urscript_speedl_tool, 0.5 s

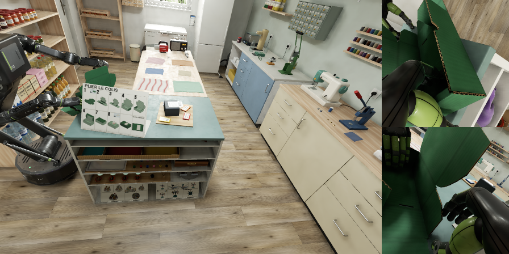R -696 799 1078, 27 90 35, 74 -43 52, 41, tips 15 18 125, 21 75 125, 4 75 125, -12 76 122, -28 78 109. L -654 823 1379, 28 96 -5, 29 -4 96, 96, tips 15 9 124, 21 -102 125, 4 -102 125, -13 -102 122, -28 -101 104. Base. Camera 1701, 8 63 77, 99 -12 0

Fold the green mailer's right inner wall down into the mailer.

speedl(in_tool([0.057, -0.029, -0.003, 0.04, -0.11, -0.06]), a=5) # right
rq_move(145) # right
set_thumb([0.000, 0.000, 0.000]) # right
set_index([0.000, 0.000, 0.000]) # right
set_middle([0.000, 0.000, 0.000]) # right
set_ring([0.000, 0.000, 0.000]) # right
set_little([0.000, 0.000, 0.000]) # right
speedl(in_tool([0.001, 0.001, 0.002, 0.00, 0.00, 0.00]), a=5) # left
rq_move(4) # left
set_thumb([0.000, 0.000, 0.000]) # left
set_index([0.002, -0.001, -0.002]) # left
set_middle([0.000, 0.000, 0.000]) # left
set_ring([0.000, 0.000, 0.000]) # left
set_little([0.000, 0.000, 0.000]) # left
set_base([0.000, 0.000, 0.000])
